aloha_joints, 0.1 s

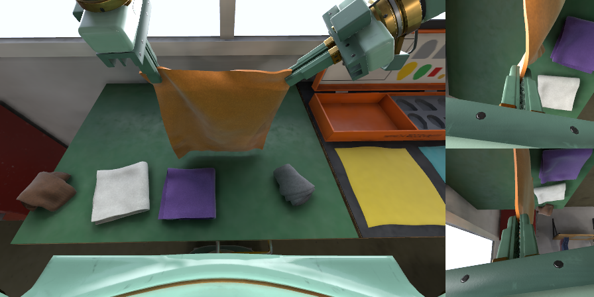R joints 118 61 -90 117 146 -71 154, 448 -131 1098, 7 70 -71, -98 -9 -19, 4. L joints 125 38 -83 118 141 -117 32, 444 124 1105, 27 -4 -96, -96 -2 -27, 3. Torso joints 258. Base. Head 0 57. Camera 170 0 1279, 54 0 -84, 0 -100 0
[2.177, 0.657, -1.450, 2.058, 2.458, -2.046, 0.559, 0.03, 2.067, 1.062, -1.563, 2.048, 2.540, -1.231, 2.683, 0.03, 0.258, 0.000, 0.000, 0.000, 0.001, 0.999]

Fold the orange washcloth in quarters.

[2.209, 0.645, -1.471, 2.053, 2.488, -2.076, 0.567, 0.00, 2.052, 1.081, -1.564, 2.056, 2.554, -1.209, 2.691, 0.05, 0.258, 0.000, 0.000, 0.000, 0.004, 0.997]
